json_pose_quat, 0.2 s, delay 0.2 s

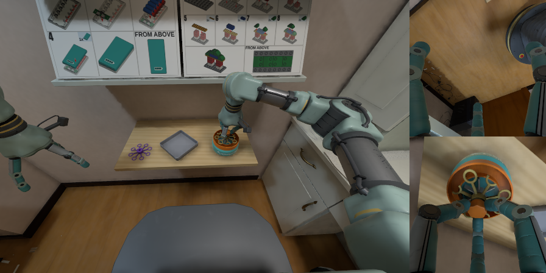R 554 -124 108, 21 0 -98, 0 100 0, 23, tips 0 -21 145, 18 9 146, -15 9 145. L 378 452 150, 0 0 -100, 0 -100 0, 142, tips 0 82 147, 71 -41 147, -71 -41 147. Base. Head -3 44. Camera 108 -2 520, 71 -4 -70, -5 -100 0
{"right": {"position": [0.554, -0.124, 0.108], "rotation": [0.104, -0.002, 0.995, -0.001], "gripper": 0.023, "thumb": [0.000, -0.021, 0.145], "index": [0.018, 0.009, 0.146], "middle": [-0.015, 0.009, 0.145]}, "left": {"position": [0.378, 0.452, 0.150], "rotation": [0.001, 1.000, 0.000, -0.001], "gripper": 0.142, "thumb": [0.000, 0.082, 0.147], "index": [0.071, -0.041, 0.147], "middle": [-0.071, -0.041, 0.147]}, "base": [0.000, 0.000, 0.000], "head": [-0.049, 0.769]}

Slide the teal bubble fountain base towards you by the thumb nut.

{"right": {"position": [0.540, -0.124, 0.112], "rotation": [0.104, -0.001, 0.995, 0.000], "gripper": 0.008, "thumb": [0.000, -0.003, 0.136], "index": [-0.006, -0.004, 0.131], "middle": [0.006, -0.004, 0.131]}, "base": [0.000, 0.000, 0.001]}
